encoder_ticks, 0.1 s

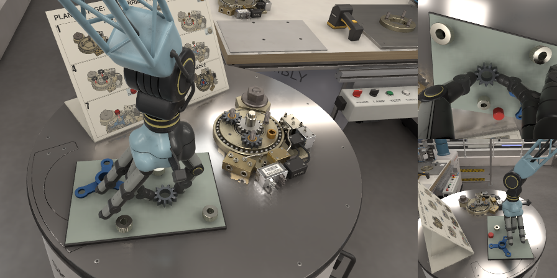R joints -15 32 30 120 -27 35 -132, 490 352 33, 0 0 -100, -97 -26 0, 38, tips 0 -33 175, 30 117 163, 0 28 177, -30 117 164. Torso joints 624. Base. Camera 508 -99 584, 10 73 -67, 99 -8 7
1880,2413,2385,3411,1740,2443,546,38,0,-33,175,30,117,163,0,28,177,-30,117,164,624,0,0,2048

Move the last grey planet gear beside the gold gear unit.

1882,2414,2386,3409,1742,2445,544,23,0,-13,170,30,111,168,0,0,167,-30,111,168,624,0,0,2048
